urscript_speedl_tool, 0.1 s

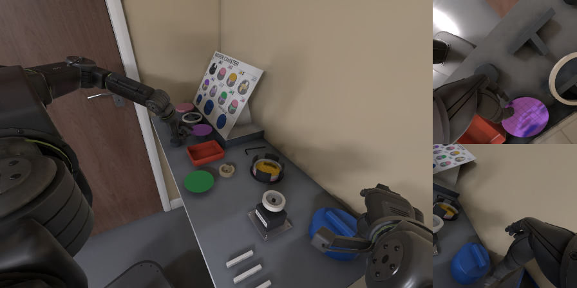R 253 311 201, 23 91 35, 50 -42 76, 81, tips 13 -10 103, 18 89 104, 3 90 105, -11 90 102, -24 88 86. L -122 454 724, 81 47 36, 43 -88 19, 6, tips 12 -26 104, 13 -53 105, 5 -36 62, -9 -34 56, -18 -33 50. Base. Camera 1352, -1 58 81, 100 1 0

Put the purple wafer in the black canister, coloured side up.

speedl(in_tool([-0.004, 0.001, 0.003, 0.00, 0.00, 0.00]), a=5) # right
rq_move(0) # right
set_thumb([0.000, 0.000, 0.000]) # right
set_index([0.000, 0.000, 0.000]) # right
set_middle([0.000, 0.000, 0.000]) # right
set_ring([0.000, 0.000, 0.000]) # right
set_little([0.000, 0.000, 0.000]) # right
speedl(in_tool([0.004, 0.007, 0.017, 0.00, 0.00, 0.00]), a=5) # left
rq_move(242) # left
set_thumb([0.000, 0.000, 0.000]) # left
set_index([0.001, 0.014, -0.005]) # left
set_middle([0.000, 0.000, 0.000]) # left
set_ring([0.000, 0.000, 0.000]) # left
set_little([0.000, 0.000, 0.000]) # left
set_base([0.000, 0.000, 0.00])
